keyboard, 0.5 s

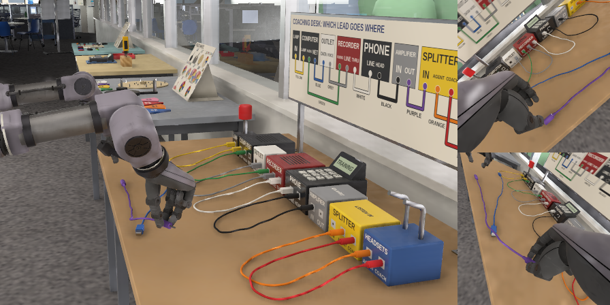R -125 408 1031, -8 100 5, 58 0 81, 7, tips 15 36 124, 21 58 125, 5 58 125, -12 43 55, -28 40 51. L -284 413 1490, -2 100 -3, -99 -2 -13, 28, tips 15 -25 125, 22 -68 125, 5 -69 125, -11 -40 65, -27 -37 59. Base. Camera 1291, 0 26 97, 100 0 0

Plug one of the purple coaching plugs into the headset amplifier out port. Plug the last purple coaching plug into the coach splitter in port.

R> x7 L> a6 f4 w14 i1 q9 j1 ring 0 0 1
